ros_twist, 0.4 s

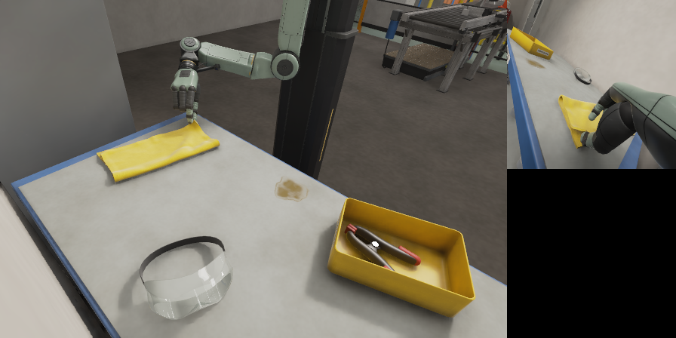R 422 -120 49, 27 33 -90, 71 56 42, 16, tips 19 32 149, 20 81 150, 8 53 89, -13 49 80. Camera 921 573 525, -60 -49 -64, -67 74 5

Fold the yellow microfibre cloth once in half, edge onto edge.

twist: {linear: {x: -0.022, y: -0.024, z: 0.086}, angular: {x: 0.00, y: 0.01, z: -0.05}}
gripper: {position: 0.028}
thumb: {thumb_x: 0.000, thumb_y: -0.019, thumb_z: 0.000}
index: {index_x: -0.002, index_y: 0.015, index_z: 0.000}
middle: {middle_x: 0.000, middle_y: 0.000, middle_z: 0.000}
ring: {ring_x: 0.000, ring_y: 0.000, ring_z: 0.000}
